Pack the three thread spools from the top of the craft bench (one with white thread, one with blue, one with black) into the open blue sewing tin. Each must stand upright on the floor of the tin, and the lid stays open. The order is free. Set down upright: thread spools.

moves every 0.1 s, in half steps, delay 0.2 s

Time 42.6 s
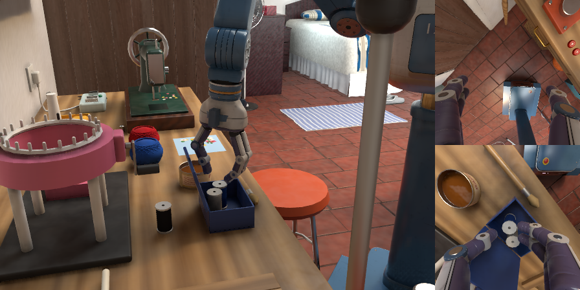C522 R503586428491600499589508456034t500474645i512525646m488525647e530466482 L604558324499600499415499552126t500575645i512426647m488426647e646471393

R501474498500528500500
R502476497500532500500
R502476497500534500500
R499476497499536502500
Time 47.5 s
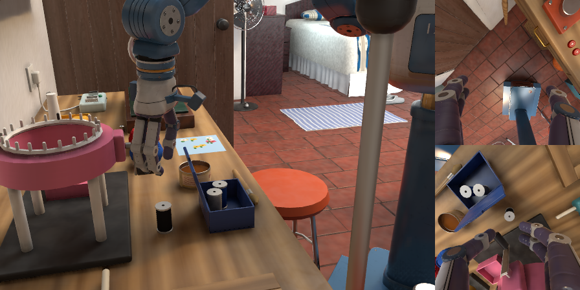C522 R474572407497600508468506405039t500471645i512527646m488527647e529479465 L604558324499600499415499552126t500575645i512426647m488426647e646471393

R503508506
R503510506
R503510506
R503510506
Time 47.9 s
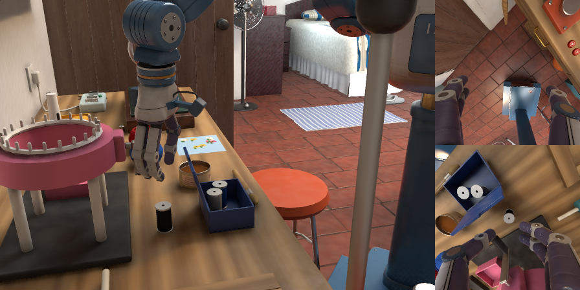C522 R474574407497600508468506406039t500471645i512528646m488527647e529481465 L604558324499600499415499552126t500575645i512426647m488426647e646471393

R502510508
R502510508
R502508508
R503508506
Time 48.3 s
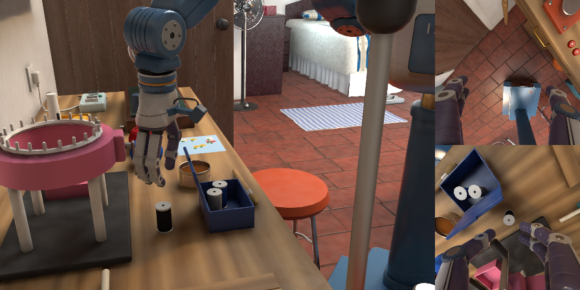C522 R475577407497600508468506406039t500471645i512528646m488527647e528482464 L604558324499600499415499552126t500575645i512426647m488426647e646471393

R503508506
R503510506
R502510508
R500510507
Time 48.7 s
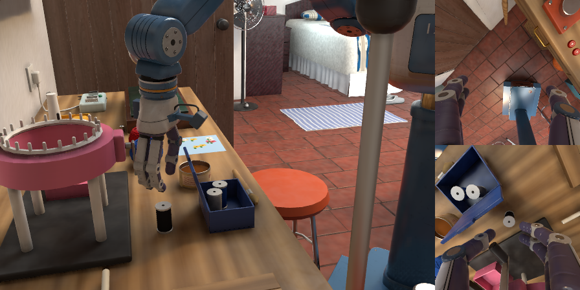C522 R475579407497600508468506406039t500471645i512528646m488527647e528483463 L604558324499600499415499552126t500575645i512426647m488426647e646471393

R500508507
R501508505
R503508506
R502508508
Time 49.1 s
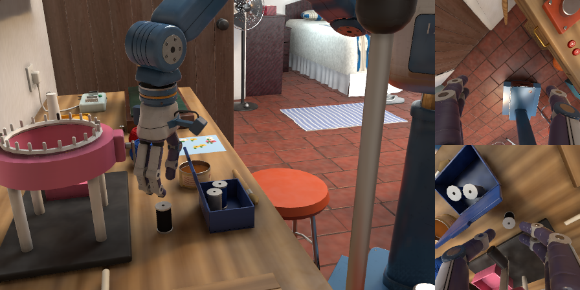C522 R474582407497600508468506406039t500471645i512528646m488527647e528484463 L604558324499600499415499552126t500575645i512426647m488426647e646471393

R502510508
R502510508
R502510508
R502510508
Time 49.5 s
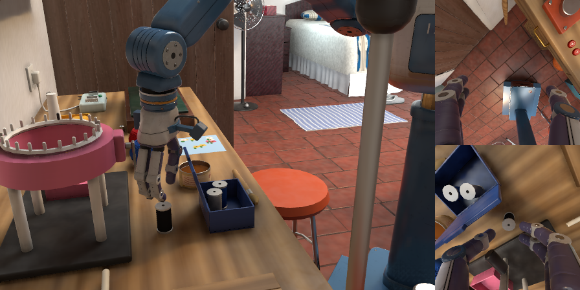C522 R474584407497600508468506406039t500471645i512528646m488527647e527486462 L604558324498600499415499552126t500575645i512426647m488426647e646471393

R500510507
R500508507
R502508508
R502508508
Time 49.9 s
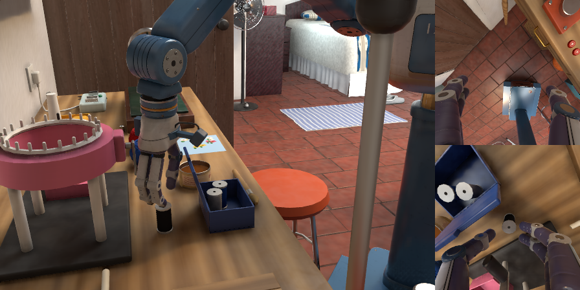C522 R474587407497600508468506406039t500471645i512528646m488527647e527487462 L604558324499600499415499552126t500575645i512426647m488426647e646471393

R502508508
R502510508
R503510506
R503508506
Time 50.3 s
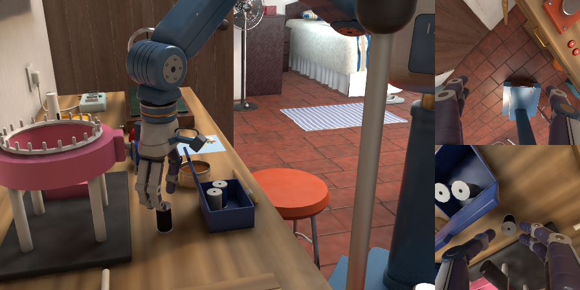C522 R474589407497600508468506406039t500471645i512528646m488527647e527488461 L604558324499600499415499552126t500575645i512426647m488426647e646471393

R503508506
R502508508
R502508508
R502508508
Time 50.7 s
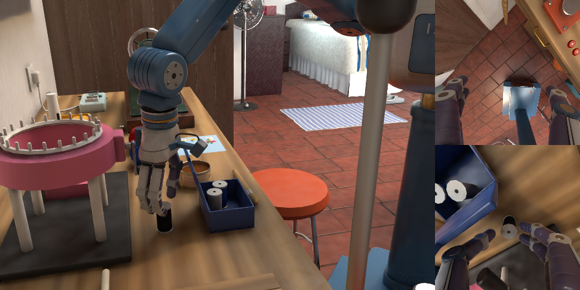C522 R474592407497600508468506406039t500471645i512528646m488527647e526490461 L604558324499600499415499552126t500575645i512426647m488426647e646471393

R502508508
hold
R503500506
hold
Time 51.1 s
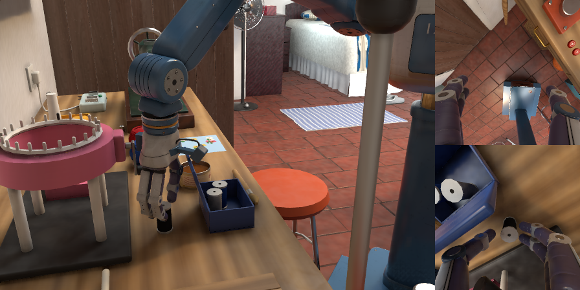C522 R474594407497600508468506406039t500471645i512528646m488527647e526491460 L604558324499600499415499552126t500575645i512426647m488426647e646471393

hold
Rt500501500i500499500m500498500
R502498508t500505500i500495500m500494500
hold
Rt500505500m500494500
Rt500504500i500495500m500494500
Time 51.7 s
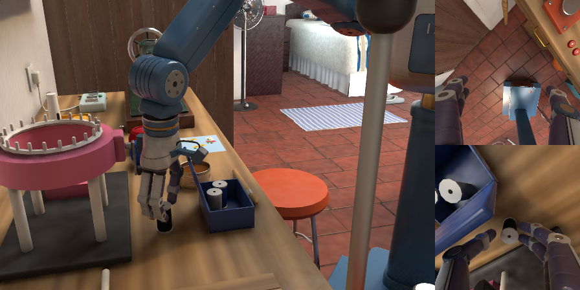C522 R475595408497600508468506406034t500474645i512525646m488524647e526491460 L604558324499600499415499552126t500575645i512426647m488426647e646471393

Rt500504500m500494500
Rt500504500i500496500m500494500
Rt500499500i500495500m500499499
Rt500499500
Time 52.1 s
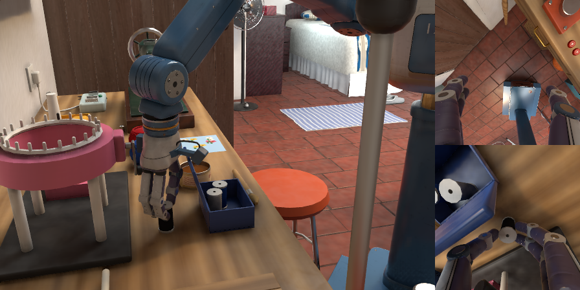C522 R475595408497600508468506406024t500478645i512520646m488518647e526491460 L604558324499600499415499552126t500575645i512426647m488426647e646471393

Ri500495500m500500499
Rt500503500i500500499m500497500
Rt500507498i500498499m500495499
Rt500508498i500498499m500494499
Ri500496499
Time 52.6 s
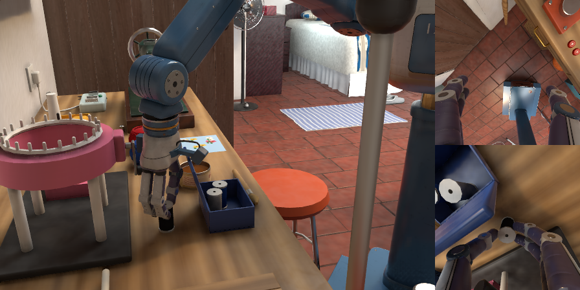C522 R475595408497600508468506406024t500477646i512517647m488518646e526491460 L604558324499600499415499552126t500575645i512426647m488426647e646471393

hold
Rm500494498
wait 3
R502494508
R503488506
R501482505
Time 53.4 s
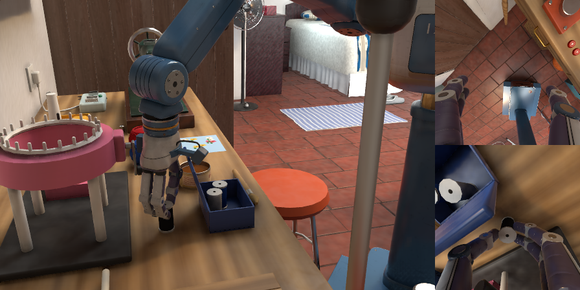C522 R475595408497600508468506406021t500479645i512518646m488517647e526491460 L604558324499600499415499552126t500575645i512426647m488426647e646471393

R502474504
R502470504
R503466502
R503462499
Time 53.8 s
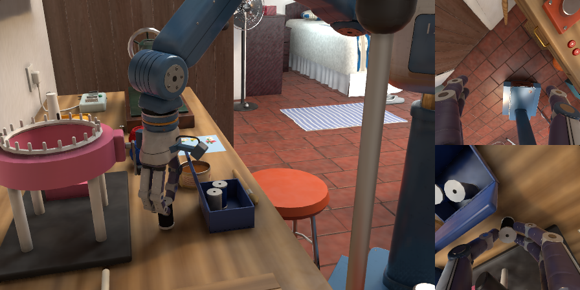C522 R474592407497600508468506406021t500479645i512518646m488517647e526490461 L604558324499600499415499552126t500575645i512426647m488426647e646471393

R505458491
R506456485
R508454482
R512456484
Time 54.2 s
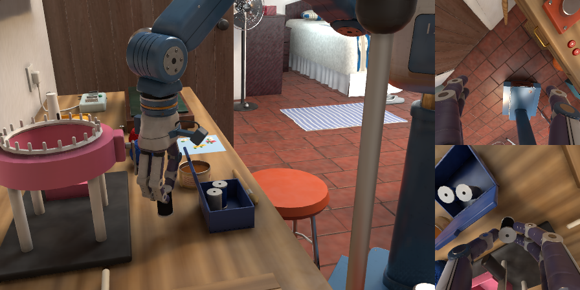C522 R475585405497600508468506406021t500479645i512518646m488517647e528486461 L604558324499600499415499552126t500575645i512426647m488426647e646471393

R515458486
R519464491
R527466490499498502500
R534466490499494502500
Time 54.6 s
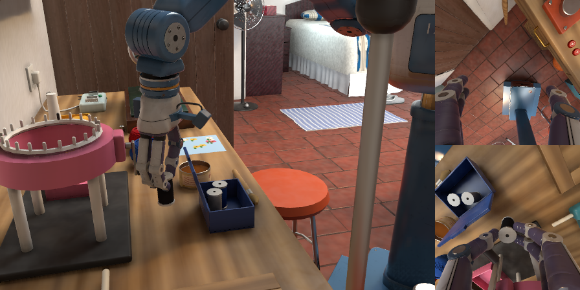C522 R477576400497600508468506406021t500479645i512518646m488517647e531484459 L604558324499600499415499552126t500575645i512426647m488426647e646471393

R537468489497492501500
R539470488497490501500
R538476490497490501500
R537482492500488500500
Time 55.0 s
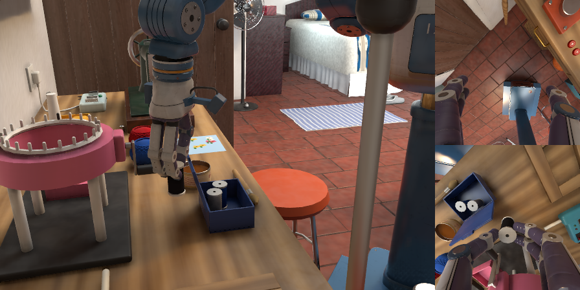C522 R483569397496600507471505404021t500479645i512518646m488517647e535479459 L604558324499600499415499552126t500575645i512426647m488426647e646471393

R533488496500490500500
R528496503500490500500
R528502512498490499500
R528504519498490499500
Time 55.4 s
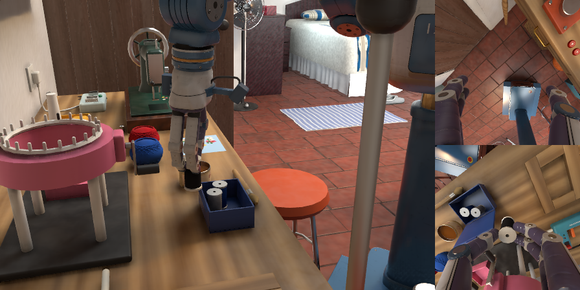C522 R490566394495600506479504402021t500479645i512518646m488517647e540474458 L604558324499600499415499552126t500575645i512426647m488426647e646471393

R532508528500488500500
R537510536500488500500
R537512540500490500500
R533512543500494500500
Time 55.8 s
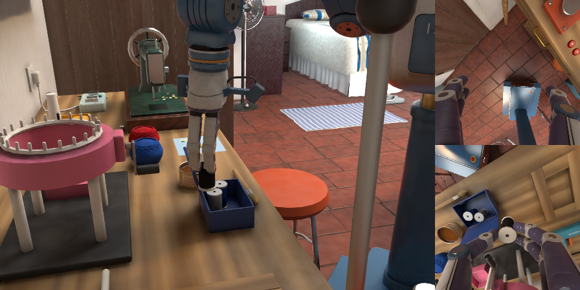C522 R496567396495600505487504401021t500479645i512518646m488517647e543469460 L604558324499600499415499552126t500575645i512426647m488426647e646471393

R529512541500496500500
R525514540
R520516540500498500500
R518518541
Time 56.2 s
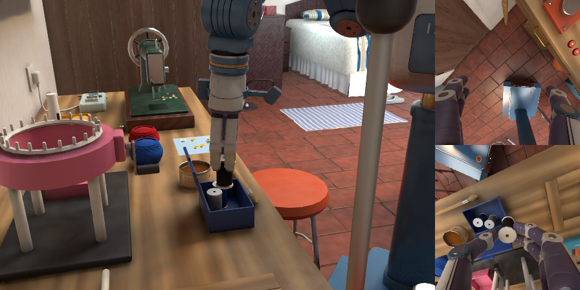C522 R502570403494600504492504400021t500479645i512518646m488517647e545464465 L604558324499600499415499552126t500575645i512426647m488426647e646471393

R512518539
R505520538
R503518534
R503516530
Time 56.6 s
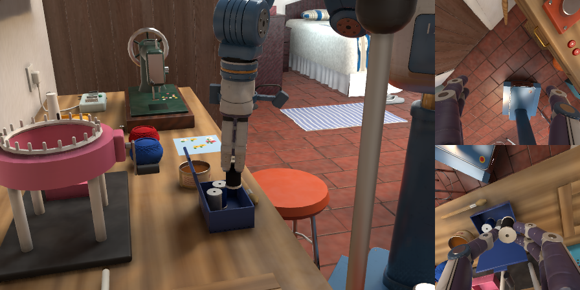C522 R507574411494600504494503400021t500479645i512518646m488517647e544461468 L604558324499600499415499552126t500575645i512426647m488426647e646471393

R502512524
R504508521
R502504515
R502502513
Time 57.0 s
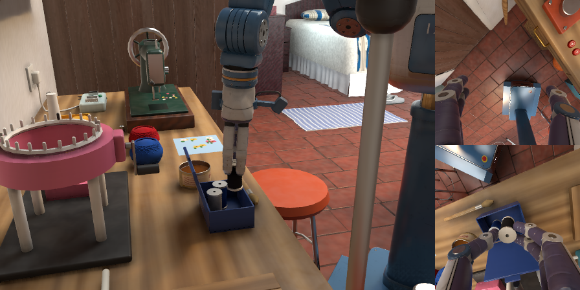C522 R507578417495600504494503400021t500479645i512518646m488517647e541461471 L604558324499600499415499552126t500575645i512426647m488426647e646471393

hold
hold
hold
hold
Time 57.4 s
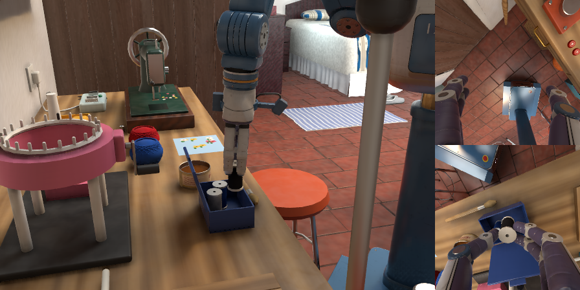C522 R508579418494600504494503400021t500479645i512518646m488517647e541461472 L604558324499600499415499552126t500575645i512426647m488426647e646471393

hold
R500498507
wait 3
R500500504
R499504506
R499508506
R500508504
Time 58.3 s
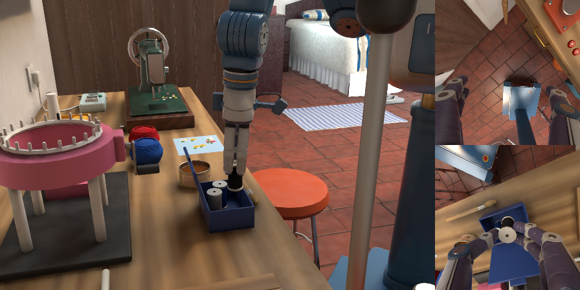C522 R508579418494600504494503400021t500479645i512518646m488517647e540461473 L604558324499600499415499552126t500575645i512426647m488426647e646471393

R500508504
R501510505
R501510505
R501510505
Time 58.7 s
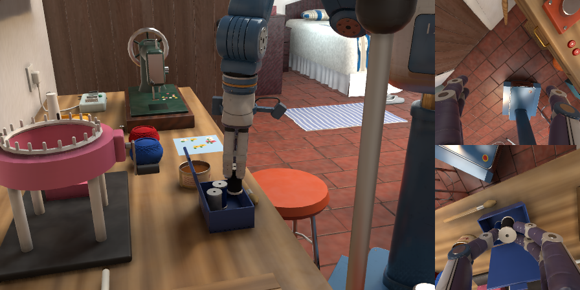C522 R507581418494600504494503400021t500479645i512518646m488517647e540462472 L604558324499600499415499552126t500575645i512426647m488426647e646471393

R499510506
R499510506
R499508506
R501510505
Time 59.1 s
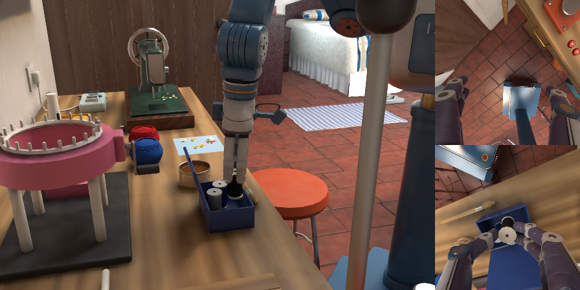C522 R508584419494600504494503400021t500479645i512518646m488517647e539464470 L604558324499600499415499552126t500575645i512426647m488426647e646471393

R501510505
R501510505
R501508505
R500510507
